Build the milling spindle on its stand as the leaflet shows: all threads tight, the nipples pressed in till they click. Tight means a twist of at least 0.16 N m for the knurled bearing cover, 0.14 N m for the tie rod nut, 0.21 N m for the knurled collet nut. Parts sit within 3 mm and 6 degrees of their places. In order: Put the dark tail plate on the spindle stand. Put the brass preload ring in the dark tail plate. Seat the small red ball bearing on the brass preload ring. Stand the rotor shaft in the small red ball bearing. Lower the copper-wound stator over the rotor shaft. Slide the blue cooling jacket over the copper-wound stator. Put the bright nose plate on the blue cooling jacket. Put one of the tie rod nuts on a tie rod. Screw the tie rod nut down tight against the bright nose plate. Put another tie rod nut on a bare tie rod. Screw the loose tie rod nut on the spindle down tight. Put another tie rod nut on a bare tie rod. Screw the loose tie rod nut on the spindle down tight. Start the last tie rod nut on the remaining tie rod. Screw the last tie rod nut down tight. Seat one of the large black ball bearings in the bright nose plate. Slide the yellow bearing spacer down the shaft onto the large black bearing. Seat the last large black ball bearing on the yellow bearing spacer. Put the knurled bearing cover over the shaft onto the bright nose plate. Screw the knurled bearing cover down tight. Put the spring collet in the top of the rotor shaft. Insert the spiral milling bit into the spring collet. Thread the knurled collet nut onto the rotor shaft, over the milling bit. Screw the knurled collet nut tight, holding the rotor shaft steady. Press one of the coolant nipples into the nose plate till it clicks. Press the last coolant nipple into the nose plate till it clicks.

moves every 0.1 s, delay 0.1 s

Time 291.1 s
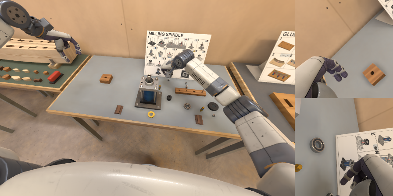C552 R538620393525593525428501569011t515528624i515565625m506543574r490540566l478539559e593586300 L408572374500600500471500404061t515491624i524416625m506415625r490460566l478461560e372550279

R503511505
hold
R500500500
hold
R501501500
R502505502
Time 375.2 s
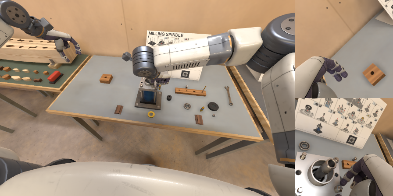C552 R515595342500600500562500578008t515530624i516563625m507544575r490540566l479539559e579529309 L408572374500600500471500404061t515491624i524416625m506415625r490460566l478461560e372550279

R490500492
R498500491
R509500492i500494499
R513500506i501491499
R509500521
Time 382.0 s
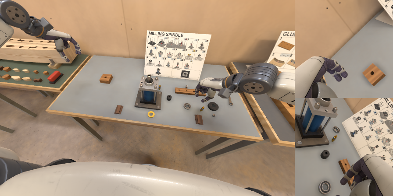C552 R570602329500600500447500585011t515528624i515566625m507544575r490540566l479539559e643545252 L408572374500600500471500404061t515491624i524416625m506415625r490460566l478461560e372550279

R527517494500482500500
R528518494500481500500
R527518494500481500500
R526518494500481500500
R526519494500481500500
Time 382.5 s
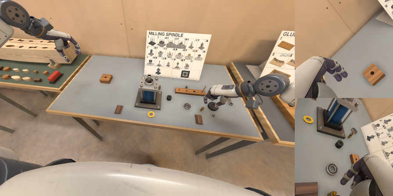C552 R585611326500600500422500562011t515528624i515566625m507544575r490540566l479539559e645549243 L408572374500600500471500404061t515491624i524416625m506415625r490460566l478461560e372550279

R525520494500481500500e501503502
R522521495500482500500e500502506
R519521496501483499500e499502508
R514517497501487499500
R509512498500491500500
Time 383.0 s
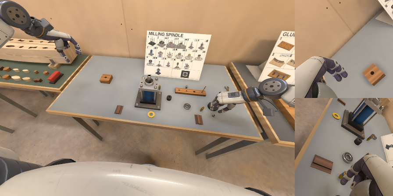C552 R597622324500600500406500534011t515528624i515566625m507544575r490540566l479539559e645551244 L408573374500600500471500404061t515491624i524416625m507415625r490460566l478461560e372550279

hold
hold
R500500500500499499500
hold
R500500500500500500500
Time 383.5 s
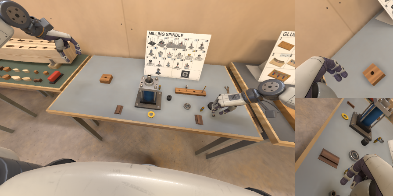C552 R599625323500600500403500526011t515528624i515566625m507544575r490540566l479539559e644552246 L408572374500600500471500404061t515491624i524416625m506415625r490460566l478461560e372550279

R500501500
R500506500500500500500
R501511501
R501516501500499500500
R502518501
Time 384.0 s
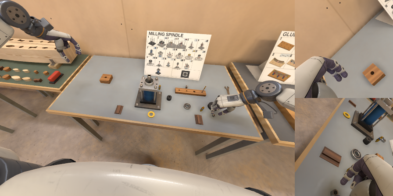C552 R600628323500600500403500526011t515528624i515566625m507544575r490540566l479539559e644553247 L408572374500600500471500404061t515491624i524416625m507415625r490460566l478461560e372550279

R501514500500499500500
R500508500
hold
hold
hold
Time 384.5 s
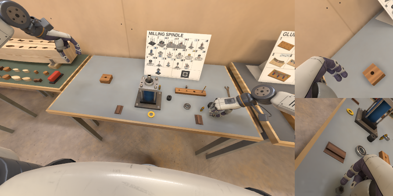C552 R600633323500600500403500524011t515528624i515566625m507544575r490540566l479539559e644554248 L408572374500600500471500404061t515491624i524416625m506415625r490460566l478461560e372550279

Rt500505500i500496500
hold
Ri500496500
Rt500504500i500496500
Rt500504500i500496500
Rt500504500i501496500
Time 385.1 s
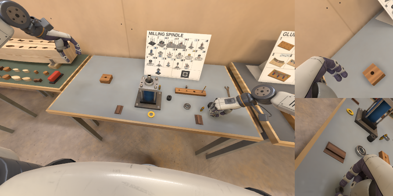C552 R600633323500600500403500524003t515534624i515561625m507544575r490540566l479539559e644554248 L408572374500600500471500404061t515491624i524416625m506415625r490460566l478461560e372550279

Rt500502499i500497499m500500499
Rt500507497i501492497m500500498r500500498l500500499
Rt501512495i502488495m500500497r500500497l501500497
Rt501514495i502488495m500500497r500500497
Ri502488496m500500497r500500497l501501497
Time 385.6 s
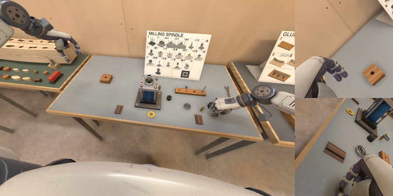C552 R600633323500600500403500524001t515535624i516558625m507544572r490540564l479539557e644554248 L408572374500600500471500404061t515491624i524416625m506415625r490460566l478461560e372550279

Rt502513496m500500497r500500497
Rm500500497r500500497l500500498
Rm500500497r500500497l500500498
hold
Rm500500497r500501497l500501498
hold
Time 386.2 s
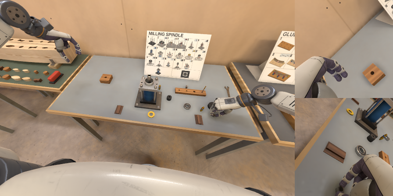C552 R600633323500600500403500524000t515536624i516559625m507544568r490540559l479540554e644554248 L408572374500600500471500404061t515491624i524416625m506415625r490460566l478461560e372550279

Rm500500497l500501498
R500499500
R500496500m500501498r500501499l500501499
R500490500
R500482500
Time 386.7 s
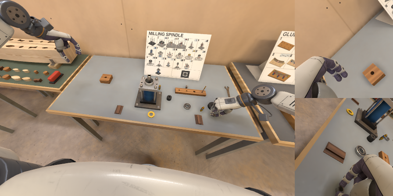C552 R600632323500600500403500524001t515536624i516559625m507544564r490541557l478542551e644554248 L408572374500600500471500404061t515491624i524416625m506415625r490460566l478461560e372550279

R500479500r499502499
R500480500
R500487500
R500494500
hold
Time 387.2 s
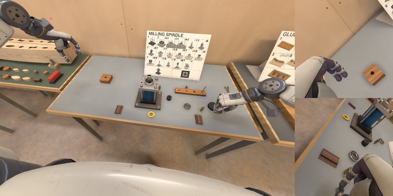C552 R600624323500600500403500524001t515536624i516559625m507545563r490543556l478542551e644552246 L408572374500600500471500404061t515491624i524416625m506415625r490460566l478461560e372550279

hold
R495493502500498500500
R490486504500496500500
R480478508500493500500e497492515
R472472511500490500500e494490522
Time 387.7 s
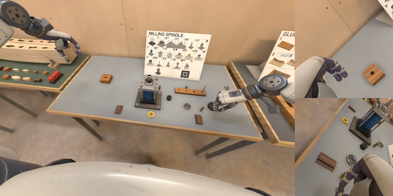C552 R597620324500600500402500521001t515536624i516559625m507545563r490543556l478542551e644552247 L408572374500600500471500404061t515491624i524416625m506415625r490460566l478461560e372550279

R464469514500488501500e491488530
R461471514499488501500
R459471516499488500500
R458472516500487500500
R457473516500487501500
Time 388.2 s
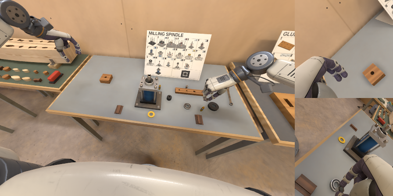C552 R578604332500600500400500499001t515536624i516559625m507545563r490543556l478542551e639546262 L408572374500600500471500404061t515491624i524416625m507415625r490460566l478461560e372550279

R457475516500488501500e478488538
R456476517500488501500e474487539
R455477517500488501500e470489540
R455478517500488501500e467492539
R454478518500487501500e464492537
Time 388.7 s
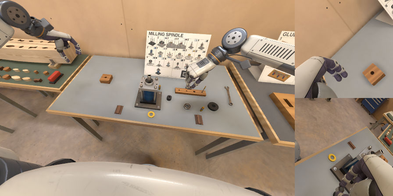C552 R554591340498600499403498477001t515536624i516559625m507545563r490543556l478542551e627541282 L408573374500600500471500404061t515491624i524416625m506415625r490460566l478461560e372550279

R454480517500487501500e460491536
R453481517500488501500e457492534
R453484518500488500500e453492531
R452486518500487500500
R452489519500487500500
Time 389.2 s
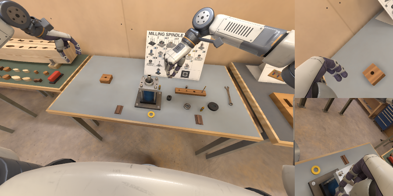C552 R530581349498600498411497455001t515536624i516559625m507545563r490543556l478542551e605536301 L408572374500600500471500404061t515491624i524416625m507415625r490460566l478461560e372550279

R451492519500488501500
R452499518500488501500e436501520
R454506517500488500500
R461516515501488500500
R469524512501489500500
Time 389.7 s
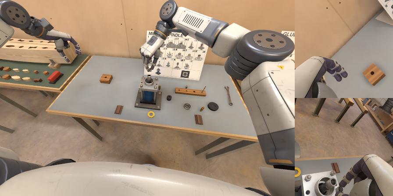C552 R505580358497600497423496436001t515536624i516559625m507545563r490543556l478542551e572537313 L408572374500600500471500404061t515491624i524416625m506415625r490460566l478461560e372550279

R481525508500492500500
R490520504500495500500
R497511501
R500503500501499500500
hold
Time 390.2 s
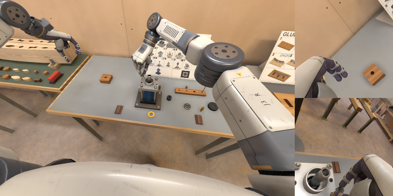C552 R497590361497600496431495428001t515536624i516559625m507545563r490543556l478542551e552545314 L408572374500600500471500404061t515491624i524416625m507415625r490460566l478461560e372550279

hold
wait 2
R500502501
R500504502
R500507502
R500509501
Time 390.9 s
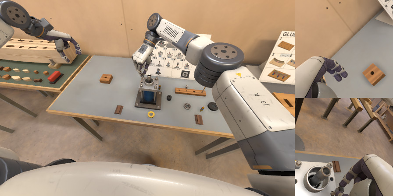C552 R498590362497600497431496428001t515536624i516559625m507545563r490543556l478542551e552545314 L408572374500600500471500404061t515491624i524416625m506415625r490460566l478461560e372550279

R500510500500501500500
R501509500500503500500
R501506501500509500500
R500502501500515500500
R500501501500517500500
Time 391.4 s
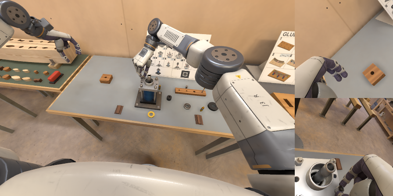C552 R498595362497600497427496432001t516536624i516559625m507545563r490543556l478542551e555547314 L408572374500600500471500404061t515491624i524416625m506415625r490460566l478461560e372550279

R500501501500515500500
R500501501500509501500t502511496i502487495
hold
hold
hold
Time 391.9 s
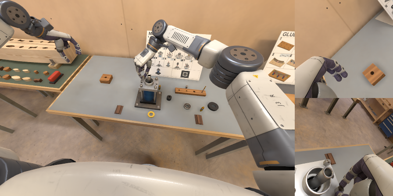C552 R498594362496600498415495448001t516536624i516558625m507545563r490543556l478542551e566547314 L408572374500600500471500404061t515491624i524416625m507415625r490460566l478461560e372550279

Rt500506498i501494498
R500501500t499500500i500501500
Rt500498500i500502500
Rt500498500i500502500
hold
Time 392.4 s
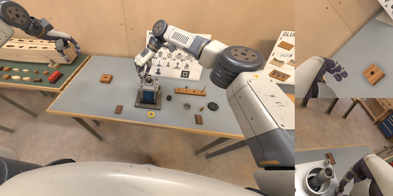C552 R498595362496600498415495448004t516534624i516561625m507545563r490543556l478542551e566547314 L408572374500600500471500404061t515491624i524416625m506415625r490460566l478461560e372550279

hold
Rt500499500m500500501
Rt500498500i500501500m500501503r500499502l500500503
R503500502501500498500i499501500m500499507r500498506l501498505
R510500504502500496500t499498501m499499504r500499504l501497506
R508499508502500497500i499501500m499497505r501497504
R498500513i500497500m500499504r500498503l500499503
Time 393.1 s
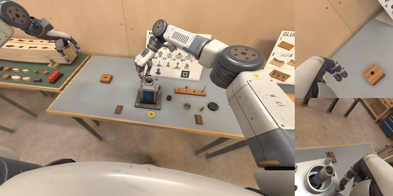C552 R499595363499600499415498448008t516531624i515566626m507544569r490541560l479540556e566546314 L408572374500600500471500404061t515491624i524416625m506415625r490460566l478461560e372550279

R488501508i501493499r500499503
R483501491500500499500i501493499
R490500479i500499500m500501501r500500502
R504499478m499500501r500500502l501500501
R514499490
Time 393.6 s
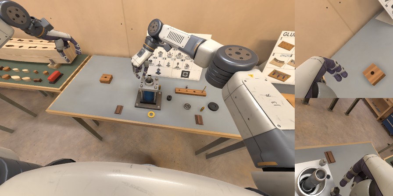C552 R495595361501600500415500448009t513528625i515562625m507543573r490540564l478539559e564546314 L408573374500600500471500404061t515491624i524416625m506415625r490460566l478461560e372550279

R517500508t506506499m500500501r500501501
R510500521
R496501522t501501500
R487501511t499500500
R484501490t499499500i501494498e499494500
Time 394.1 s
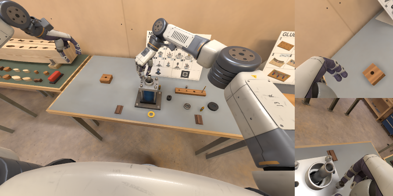C552 R499595365500600500415500448009t516531624i515568627m507543574r490540566l479539559e563547315 L408572374500600500471500404061t515491624i524416625m506415625r490460566l478461560e372550279

R491500478i500499499e522493498
R505499478
R514499491
R516500509t506505500
R509500521t503504500
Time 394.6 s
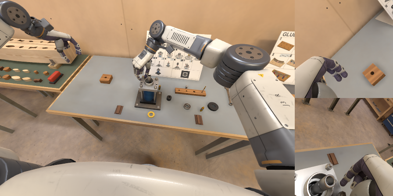C552 R498595359500600500415500448010t513528625i515563625m507543574r490540566l479539559e569546314 L408573374500600500471500404061t515491624i524416625m506415625r490460566l478461560e372550279

R496501521t501501500
R488501510t499500500
R484501490i501494500
R490500478i500499500
R505499478e529494499
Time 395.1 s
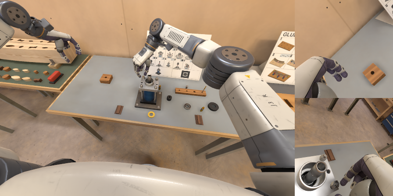C552 R496595363500600499415500448008t515531625i515563625m507543574r490540566l479539559e561547314 L408573374500600500471500404061t515491624i524416625m506415625r490460566l478461560e372550279

R514499491
R517499509t506506499
R509500521
R496501522t501501500
R488501510
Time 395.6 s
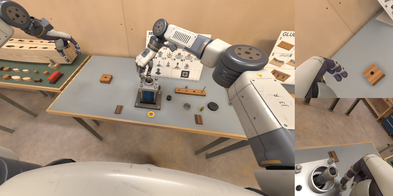C552 R500594363500600500415500448010t515531624i515568626m507543574r490540566l479539559e566546315 L408572374500600500471500404061t515491624i524416625m506415625r490460566l478461560e372550280

R484500490i501494499
R490500478i500498500
R504499478e529493498
R514500491i499501500e522495498
R517500509t506506499i500501500
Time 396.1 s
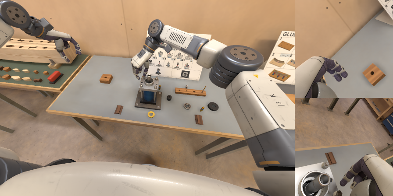C552 R496595359500600500415501448012t510525625i515563625m507543574r490540566l479539559e567546314 L408572374500600500471500404061t515491624i524416625m506415625r490460566l478461560e372550279

R510500521
R496500522t500501500
R487501510t499499500i500494499
R484501490t499499500i500493499
R491500478i500498500
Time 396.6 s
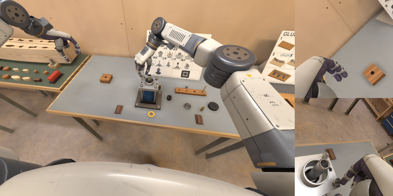C552 R498594365500600499415500448008t515531624i515565626m507543574r490540566l479539559e560546314 L408572374500600500471500404061t515491624i524416625m506415625r490460566l478461560e372550279

R504499478
R513499491i500501500e523496497
R516500509t506506500e504499499
R510500521e484501501
R496501522t501501500
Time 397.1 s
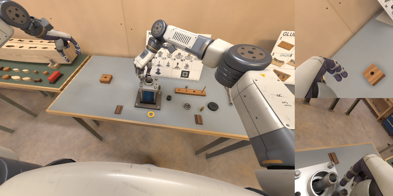C552 R499595361500600500415500448009t515529625i515563626m507543574r490540566l479539559e569546314 L408572374500600500471500404061t515491624i524416625m506415625r490460566l478461560e372550279

R491501517t499500500i500494499
Ri500493499
Ri500498500
Ri500501500
R500499500i500501500
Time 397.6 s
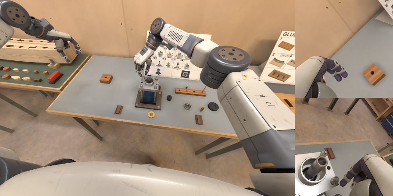C552 R498595367500600500415500448007t515531625i515562626m507543574r490540566l479539559e558547314 L408573374500600500471500404061t515491624i524416625m506415625r490460566l478461560e372550279

hold
hold
hold
R493500488
R488500478
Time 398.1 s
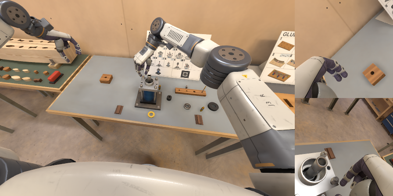C552 R498595367500600500415500448007t515531625i515563626m507543574r490540566l479539559e558547314 L408573374500600500471500404061t515491624i524416625m506415625r490460566l478461560e372550279

R496500476
R510499484
R517500499t505504499e514497499
R515500516t506506499
R503500523t502502499
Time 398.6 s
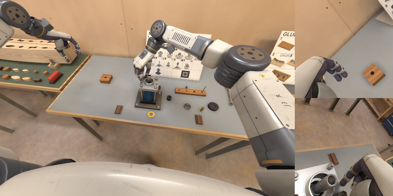C552 R499595359500600500415500448009t514529625i515563626m507544574r490540566l479539559e569546314 L408572374500600500471500404061t515491624i524416625m506415625r490460566l478461560e372550279

R491501518
R485502501t499499500i500493498
R486501483i500497499
R498499477
R510498483i500501500
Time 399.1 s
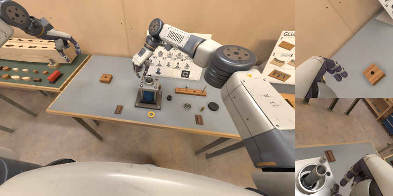C552 R495595362500600500415500448007t515530624i515563625m507543574r490540566l479539559e563546314 L408572374500600500471500404061t515491624i524416625m506415625r490460566l478461560e372550279

R515500499t504504500e515498498
R514500516t504505499e493499501
R503500523t501502500
R491501518i500497500
R485501501i500492499
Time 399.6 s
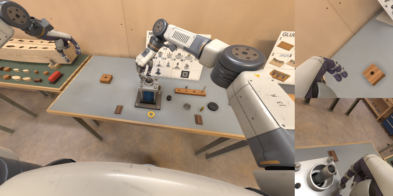C552 R500595364500600500415500447010t515531624i515570626m507543574r490540566l479539559e565547315 L408572374500600500471500404061t515491624i524416625m507415625r490460566l478461560e372550279

R485500482t500499500i500496500
R498499477i500499500
R510499483i500501500
R516500500t505504500e513499499
R515500516t504506499e494498500
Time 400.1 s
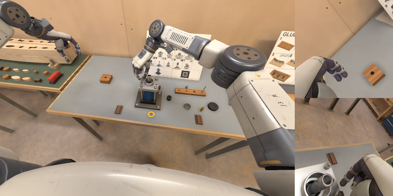C552 R497595359500600500415500448012t513526625i515563625m507543574r490540566l479539559e568547314 L408573374500600500471500404061t515491624i524416625m506415625r490460566l478461560e372550279

R503500523t501502500
R491501518t499500500
R485501501i500492499
R486501482
R497499477i500499500
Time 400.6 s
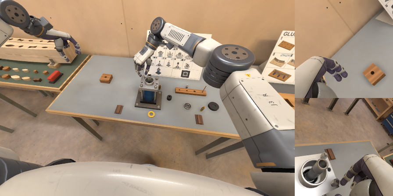C552 R497594365500600499415500448008t515530625i515564626m507543574r490540566l479539559e560546314 L408572374500600500471500404061t515491624i524416625m506415625r490460566l478461560e372550279

R510499483
R516500499t505504500i500501500
R514500516t505506499
R503500523t502502500
R491501518t500500499
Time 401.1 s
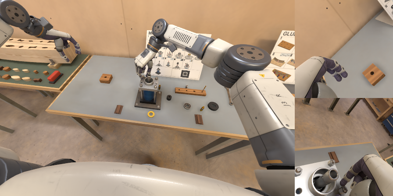C552 R500594362500600500415500448009t515530625i515566626m507543574r490540566l479539559e568546314 L408572374500600500471500404061t515491624i524416625m506415625r490460566l478461560e372550280

R485501501t499499500i500493498e488497499
R485500483e510494499
R498499477i500499500
R510500483
R516500500
